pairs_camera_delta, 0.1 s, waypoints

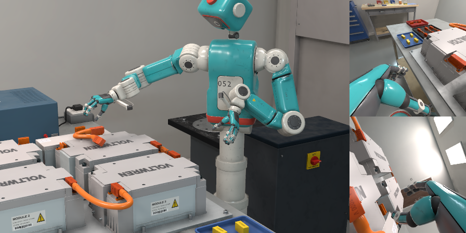R -273 -1 1893, -55 84 1, -58 -36 -73, 37, tips 10 7 82, 16 55 83, 4 55 83, -6 26 44, -14 26 40. L 148 58 1900, -72 69 2, -46 -50 73, 63, tips 10 8 81, 14 -69 82, 3 -70 83, -8 -70 80, -19 -69 68. Camera 1588, 0 -96 -27

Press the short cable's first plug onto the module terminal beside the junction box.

R: position x=+26 y=-5 z=-14 rotation rx=-20.7 ry=+10.1 rz=-20.3 grip=+1 thumb thumb_x=+0 thumb_y=+0 thumb_z=+0 index index_x=+0 index_y=+0 index_z=+0 ring ring_x=+0 ring_y=+0 ring_z=+0 little little_x=+0 little_y=+0 little_z=+0 | L: position x=+0 y=+0 z=+0 rotation rx=-0.1 ry=+0.0 rz=+0.1
